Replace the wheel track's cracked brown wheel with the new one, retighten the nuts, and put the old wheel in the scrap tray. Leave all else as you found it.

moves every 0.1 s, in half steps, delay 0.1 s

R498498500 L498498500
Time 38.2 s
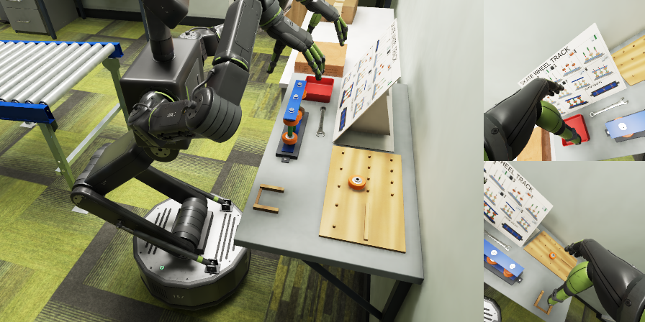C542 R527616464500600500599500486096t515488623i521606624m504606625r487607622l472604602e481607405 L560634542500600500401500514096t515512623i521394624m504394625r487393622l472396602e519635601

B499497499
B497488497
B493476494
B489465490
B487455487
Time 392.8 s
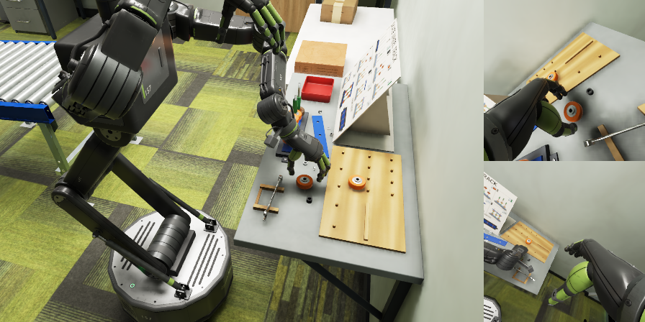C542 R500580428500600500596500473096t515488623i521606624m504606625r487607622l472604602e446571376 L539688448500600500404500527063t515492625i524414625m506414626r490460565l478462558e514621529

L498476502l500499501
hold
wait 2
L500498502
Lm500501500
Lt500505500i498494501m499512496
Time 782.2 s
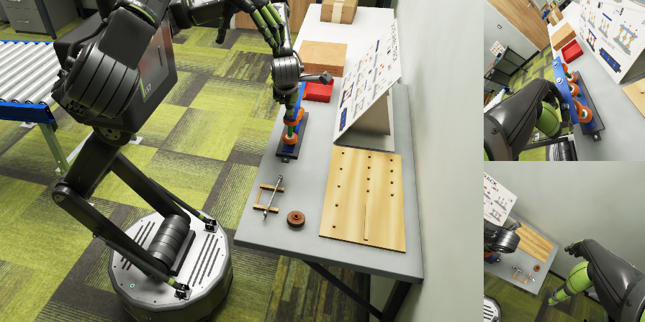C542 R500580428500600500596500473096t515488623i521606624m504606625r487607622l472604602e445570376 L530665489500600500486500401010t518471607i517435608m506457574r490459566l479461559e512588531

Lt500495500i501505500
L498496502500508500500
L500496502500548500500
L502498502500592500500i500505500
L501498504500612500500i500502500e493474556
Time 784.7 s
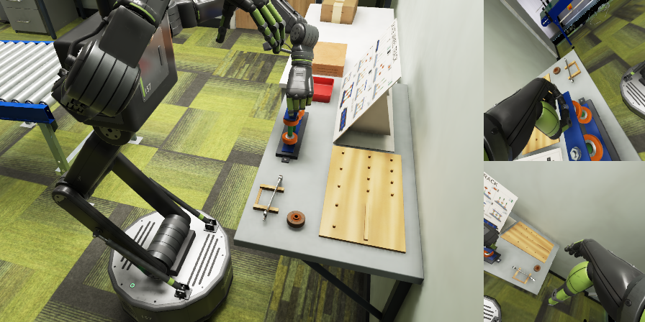C542 R500580429500600500596500473096t515488623i521606624m504606625r487607622l472604602e445570376 L531665488501600500527500596002t518466606i518443608m506455563r490458556l478458551e506606576

L492498497500616500500e539514399
L492498499500618500500e532500394
L492496499502620500500e524492388
L492496501504620501500e515490395
L492496501504618499500e507478406
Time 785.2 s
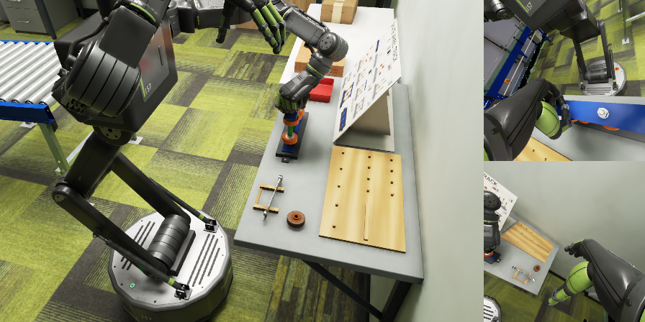C542 R500580428500600500596500473096t515488623i521606624m504606625r487607622l472604602e445570376 L531665488500600498597500523002t518466606i519443607m506455563r490458556l478458551e514610551

L492496501502618498500e502454413
L491496503504600499500t500495498i501504498e496456439
L494496501504556499500t500499500i500501500
Lt500502500i500498500
L496496501502504500500t499504500i499496500
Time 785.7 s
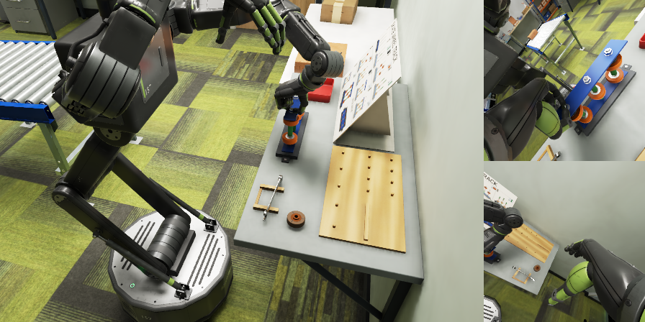C542 R500580428500600500596500473096t515488623i521606624m504606625r487607622l472604602e445570376 L530665488500600499579500439002t519467607i519443608m506455563r490458556l478458551e515602534

Lt498506499i499493499m500500502r500501501l500501501
Lt498505500i499494500m500501506r500501502l501502503
Lt499501500r500501506l501502505
Lm500500506
L500496502m500500506
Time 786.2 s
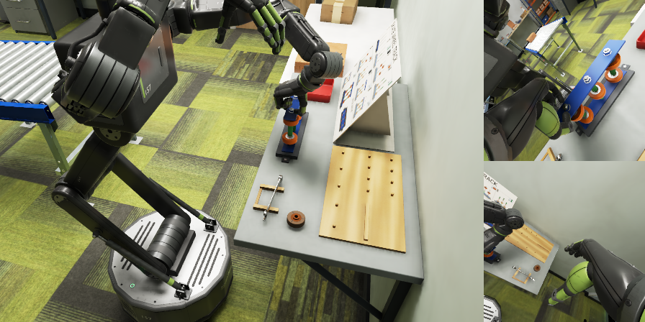C542 R500580428500600500596500473096t515488623i521606624m504606625r487607622l472604602e445570376 L529664488499600500578500438012t517473606i518435608m506456568r490459559l479460554e515602534

L500488502r500500502l500500502
L500480502r500500502
L498472502m500500501r500500502l500500502e496474497
L498472502r500500502l500500502e495466493
L500482500m500500501r500500502
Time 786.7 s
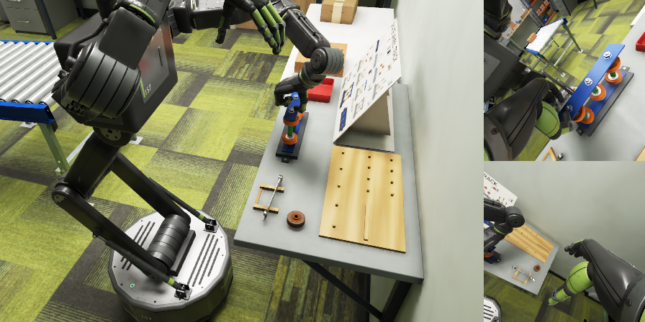C542 R500580428500600500596500473096t515488623i521606624m504606625r487607622l472604602e445570376 L530661488499600500578501438011t517472606i517435608m506457573r490459564l478461558e514599533

hold
hold
hold
hold
L496500499500454500500
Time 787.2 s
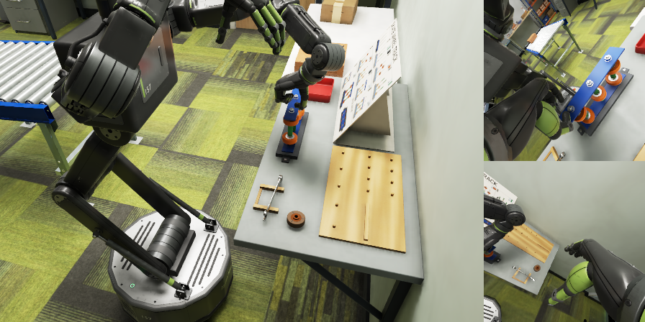C542 R500580428500600500596500473096t515488623i521606624m504606625r487607622l472604602e445570376 L530659488500600500578500438011t517472606i517435608m506457574r490459566l478461559e514597533

L498504500500410500500e504514537
L502504502500394500500
L502502502500390498500e498504573
L502502502498390500500
L502500502498390500500e485494593
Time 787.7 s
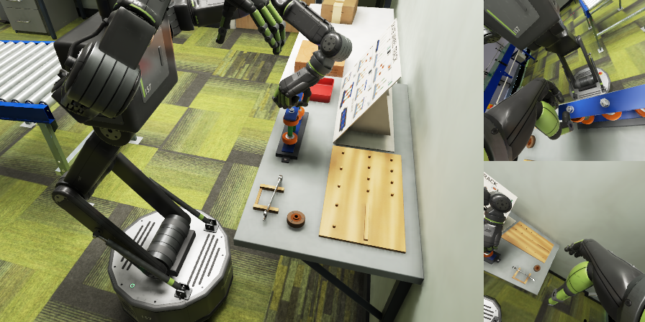C542 R500580428500600500596500473096t515488623i521606624m504606625r487607622l472604602e445570376 L530660487500600501599500516011t517472606i517435608m506457574r490459566l478461559e514599544

L502500500498390500500
L502500500498390500500e471482590
L502502502498392500500
L500500502498392500500e462464571
L500500502498402500500
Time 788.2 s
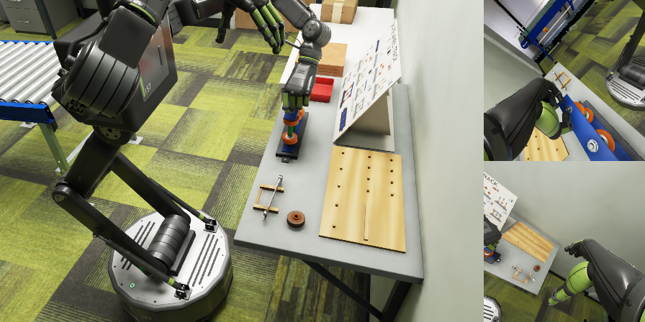C542 R500580428500600500596500473096t515488623i521606624m504606625r487607622l472604602e445570376 L531662488500600501539499592011t517472606i517435608m506457574r490459566l478461559e508595568

L498498502498414498500e468436521
L498500500500426498500
L498500500500444500500
L498498502498458500500
L498498502500462500500e487446467
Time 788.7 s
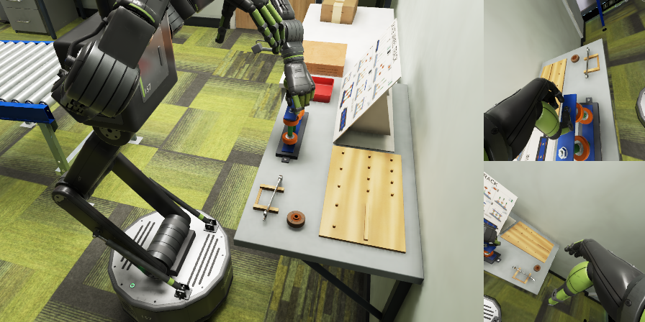C542 R500580428500600500596500473096t515488623i521606624m504606625r487607622l472604602e445570376 L532662488500600500472500596011t517472606i517435608m506457574r490459566l478461559e500578572

L498500502500464500500e493470479
L498500502500464500500e497490491
L497500504500462500500e501506504
L498500502500452500500e511534518
L500500502500442500500e518556523
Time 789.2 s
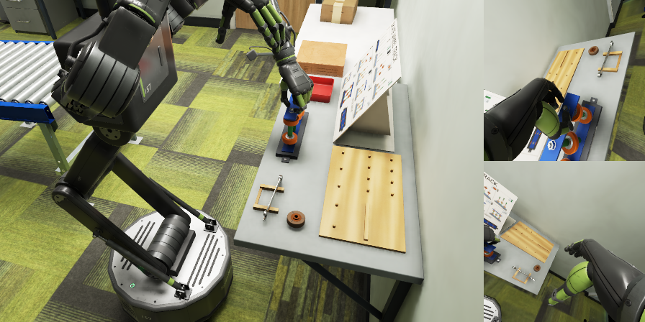C542 R500580428500600500596500473096t515488623i521606624m504606625r487607622l472604602e445570376 L531663489499600500441499581011t517472606i517435608m506457574r490459566l478461559e498571569

L502498502500438498500e522560514
L500502502500456498500e520546503
L498508500500480500500t500498500i500502500
L496508499t500495500i500505500e508522503
Le505524507
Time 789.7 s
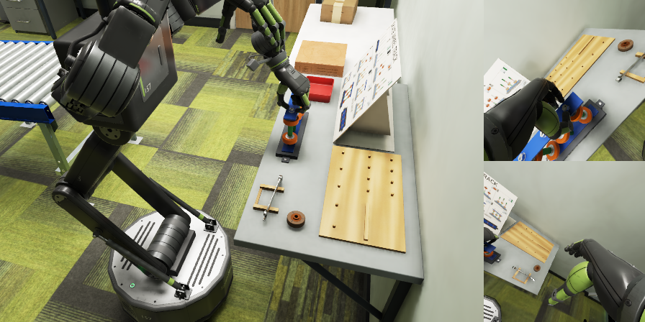C542 R500580428500600500596500473096t515488623i521606624m504606625r487607622l472604602e445570376 L532664489500600500415499553009t517471606i518436608m506457574r490459566l478461559e503583572

Li501505500
L498498500t500498500i500504500
Lt500501499i500501499
Lt501499498i501503498m500500497r500500498l501500498
Lt501495497i501505497r500500497
Li501505497m500500497l501499497
